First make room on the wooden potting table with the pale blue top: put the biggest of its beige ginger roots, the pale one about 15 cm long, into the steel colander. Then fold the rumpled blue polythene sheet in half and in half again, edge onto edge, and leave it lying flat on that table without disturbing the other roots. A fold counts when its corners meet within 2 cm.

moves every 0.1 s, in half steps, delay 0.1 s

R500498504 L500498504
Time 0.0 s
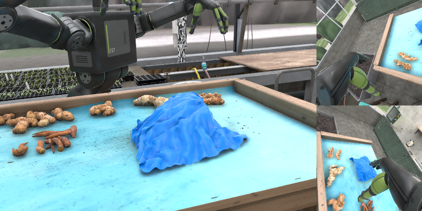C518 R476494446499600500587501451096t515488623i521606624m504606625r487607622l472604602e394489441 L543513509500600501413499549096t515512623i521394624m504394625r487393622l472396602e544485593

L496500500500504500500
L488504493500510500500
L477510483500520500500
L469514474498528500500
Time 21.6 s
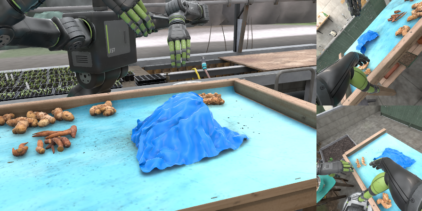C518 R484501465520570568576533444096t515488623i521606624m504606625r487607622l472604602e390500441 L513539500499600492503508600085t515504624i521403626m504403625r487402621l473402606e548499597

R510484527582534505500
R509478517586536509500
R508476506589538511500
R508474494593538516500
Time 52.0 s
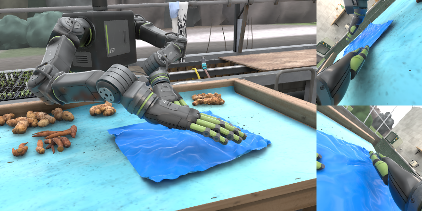C518 R518569387530595493592469478030t555604574i527644597m504653602r482645597l460623585e423539441 L501578442506597478475523594030t555396574i527356597m504346602r482355597l460377585e517529549

hold
Lm501513513
hold
hold
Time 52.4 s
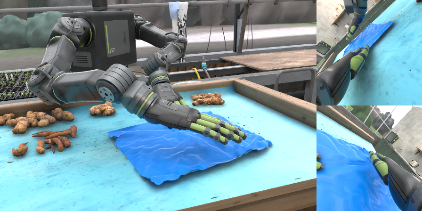C518 R518569387530595493592469478030t555604574i526644597m504653602r482645597l460623585e423539441 L501578442506597478475523594030t555396574i527356597m504346602r482355597l460377585e517529549

Lm501512512
hold
hold
Lm501512512
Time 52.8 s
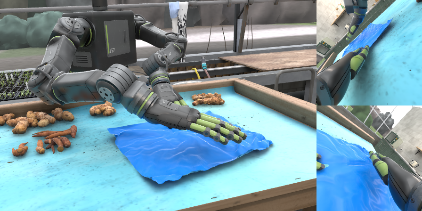C518 R518569387530595493592469478030t555604574i526644597m504653602r482645597l460623585e423539441 L501578442506597478475523594030t555396574i527356597m504346601r482355597l460377585e517529549

hold
Lm501513512
Lm501512511
Lm501513512
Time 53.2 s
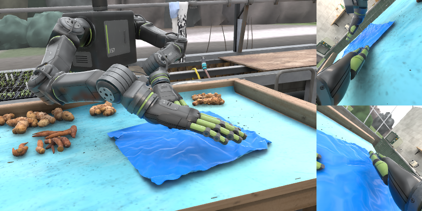C518 R518569387530595493592469478030t555604574i526644597m504653602r482645597l460623585e423539441 L501578442506597477475523594030t555396574i527356597m504347602r482355597l460377585e517529549

hold
hold
Lm501513513
hold
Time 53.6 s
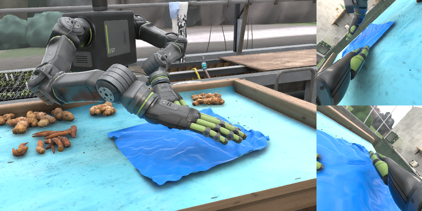C518 R518569387530595493592469478030t555604574i526644597m504653602r482645597l460623585e423539441 L501578442506597478475523594030t555396574i527356597m504346601r482355597l460377585e517529549

hold
hold
hold
Lm500514513
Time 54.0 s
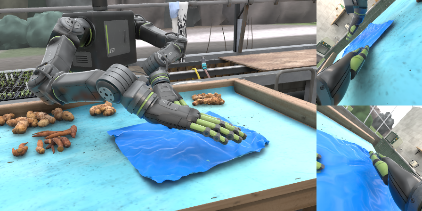C518 R518569387530595493592469478030t555604574i526644597m504653602r482645597l460623585e423539441 L501578442506597478475523594030t555396574i527356597m505346602r482355597l460377585e517529549

hold
hold
hold
hold
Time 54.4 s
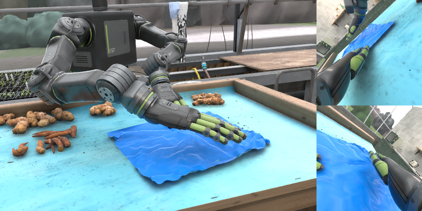C518 R518569387530595493592469478030t555604574i526644597m504653602r482645597l460623585e423539441 L501578442506597478475523594030t555396574i527356597m504347602r482355597l460377585e517529549

hold
Lm501513513
hold
hold
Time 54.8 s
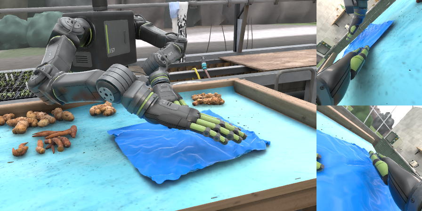C518 R518569387530595493592469478030t555604574i526644597m504653602r482645597l460623585e423539441 L501578442506597477475524594030t555396574i527356597m504347602r482355597l460377585e517529549

hold
hold
hold
hold
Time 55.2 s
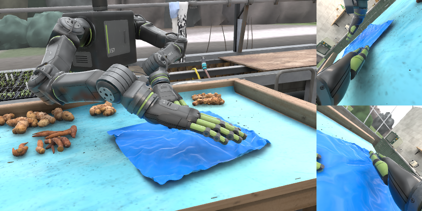C518 R518569387530595493592469478030t555604574i526644597m504653602r482645597l460623585e423539441 L501578442506597477475524594030t555396574i527356597m504346602r482355597l460377585e517529549

hold
hold
Lm501514513
hold
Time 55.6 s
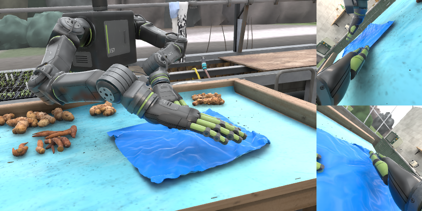C518 R518569387530595493592469478030t555604574i526644597m504653602r482645597l460623585e423539441 L501578442506597477475524594030t555396574i527356597m504346602r482355597l460377585e517529549

hold
hold
hold
hold
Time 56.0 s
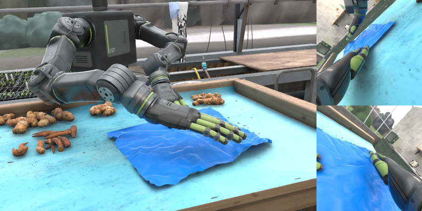C518 R518569387530595493592469478030t555604574i526644597m504653602r482645597l460623585e423539441 L501578442506597477475524594030t555396574i527356597m505347602r482355597l460377585e517529549

hold
hold
R500488502 L507502510508506502500
R500478502 L515502517508514502500
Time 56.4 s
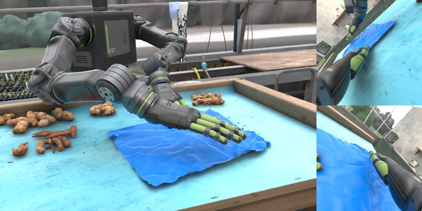C518 R518569387530595493592469478030t555604574i526644597m504653602r482645597l460623585e423539441 L501578442506597477476524594030t555396574i527356597m504346601r482355597l460377585e517529549

R498462500 L525500525508518502500m500514513
R498446500 L530500528508522502500
R496438500 L536500528508524500500
R496434498 L538502528508524500500m498514513
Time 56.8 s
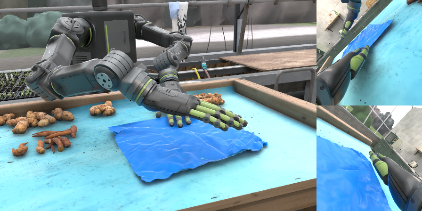C518 R518560387530595493592469478030t555604574i526644597m504653602r482645597l460623585e423536440 L506577446503598478490522597030t555396574i527356597m507347602r482355597l460377585e523529553

R496434498 L539500526510524501500m497514513
R498436498 L541502524510524501500
R498440498 L541500522510524501500m496514514
R498444498 L541502522508524500500
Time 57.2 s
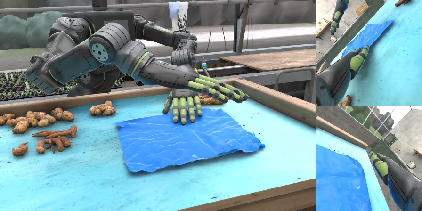C518 R517547386530595493592469478030t555604574i526644597m504653602r482645597l460623585e424531439 L513577451499598480509520598030t555396574i527356597m506347601r482355597l460377585e528527558

R498456500 L541502520510526501500
R498472502 L543502519510526499500
R498486502 L541502516510528499500m497514513e483492479
L541504514510528499500e478480473
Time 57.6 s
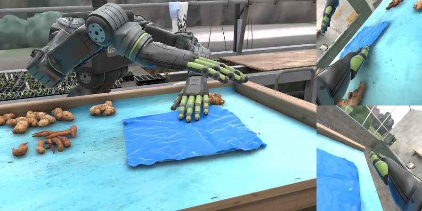C518 R517539385530595493592469478030t555604574i526644597m504653602r482645597l460623585e426527438 L521576454496598483528518594030t555396574i527356597m504346601r482355597l460377585e529529560

L535502510508522498500
L526502508508516498500m498515514
hold
R500496504 L506504506506502496500m499515514
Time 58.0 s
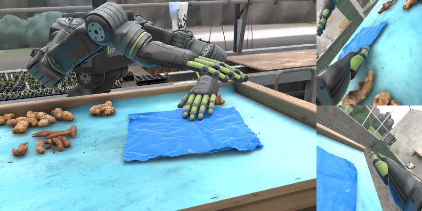C518 R517539385530595493592469478030t555604574i526644597m504653602r482645597l460623585e426527438 L527575455493599485543517589030t555396574i527356597m503346602r482355597l460377585e526527556

hold
hold
Lm500515514
R500498502
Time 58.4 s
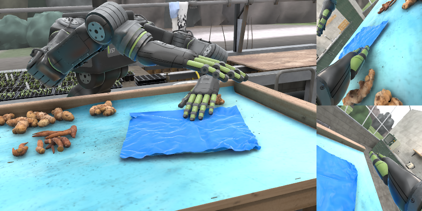C518 R517539385530595493592469478030t555604574i526644597m504653602r482645597l460623585e426526438 L528575455493599484543517589030t555396574i527356597m503347602r482355597l460377585e525527555

hold
L500506506m500514513
hold
Lm501514513
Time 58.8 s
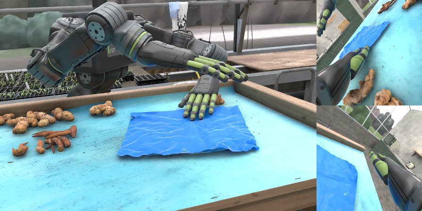C518 R517539385530595493592469478030t555604574i526644597m504653602r482645597l460623585e426526438 L528575455493599484543517589030t555396574i527356597m503347602r482355597l460377585e526527555

hold
hold
Lm501514513
R504496504500498498500
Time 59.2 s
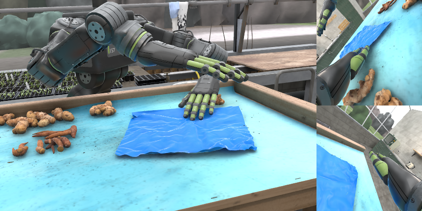C518 R517539385530595493592469478030t555604574i526644597m504653602r482645597l460623585e426526438 L528575455493598484543517589030t555396574i527356597m504347602r482355597l460377585e526527556

R508494508500496496500
R513492513500494494500 Lm501514513
R519490515500494492500
R525486518499492488500e504498500 Lm501513513
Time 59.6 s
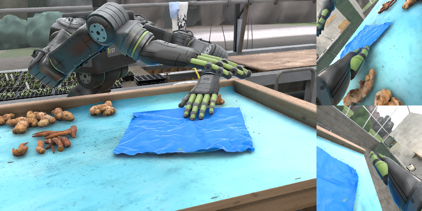C518 R519538387533594494592466481030t555604574i526644597m504653602r482645597l460623585e427527438 L528575455493598484543517589030t555396574i527356597m504347602r482355597l460377585e526527556

R529484522499490484500e500498500
R531480524499488482500e502498500
R534478528499486480500e508500500 Lm501513512
R538472530499486478500e508500502 Lm501512512
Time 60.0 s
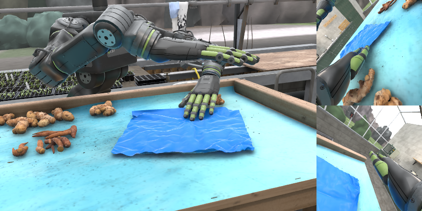C518 R526534391545589497589455488030t555604574i526644597m504653602r482645597l460623585e427527438 L528576455493598484543517589030t555396574i527356597m504346602r482355598l460377585e526527556

R540470530500488474500e510502501 Lm501513512
R540466530502490472500e510502501 Lm501514513
R540464530502490470500e508502502
R540460530504492468500e510500501
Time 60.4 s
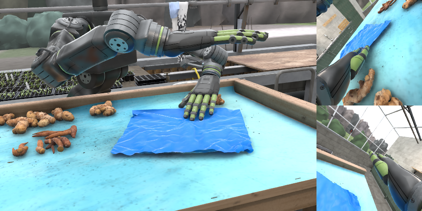C518 R535528398561579502579439495030t555604574i526644597m504653602r482645597l460623585e429527438 L528576455493599485543517589030t555396574i527356597m505346601r482355598l460377585e526527555

R539460526506496468500e510502503
R535460520506500468500e510504503
R533462516508502468500e510502503
R531464510512506471500e512502503 Lm500514514
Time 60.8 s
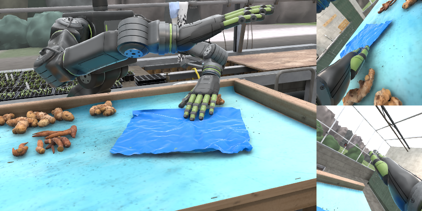C518 R544519403578563507563423493030t555604574i526644597m504653602r482645597l460623585e430527438 L528576455493599484543517589030t555396574i527356597m505346601r482355598l460377585e526527556

R528468502514510473500e510500503
R526476496516512475500e512500503 Lm500515514
R523484487517516479500e512500503 Lm500514513
R521494483521520483500e512502503 Lm500514513
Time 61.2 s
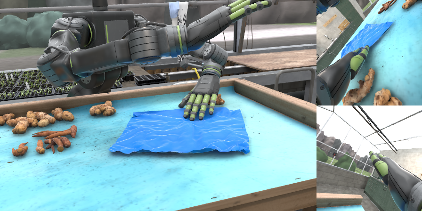C518 R550512402589546506546414480030t555604574i526644597m504653602r482645597l460623585e432527439 L528576455493598484543517589030t555396574i527356597m505346602r482355598l460377585e526527556

R519508479525522489500e512502503 Lm500515514
R518522475526524496500e514504503
R516536473528526502500e512502503
R513550477528524508500e512500503
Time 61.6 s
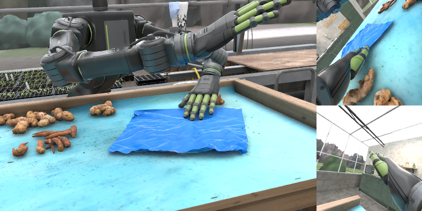C518 R555515396591541499536417457030t555604574i526644597m504653602r482645597l460623585e434527439 L528576455493598484543517589030t555396574i527356597m505346602r482355598l460377585e526527556

R511560481529522514500e512502505
R505570484529522520500e512498501
R501582490526518528500e508494500
R492578496520514533500e506490498
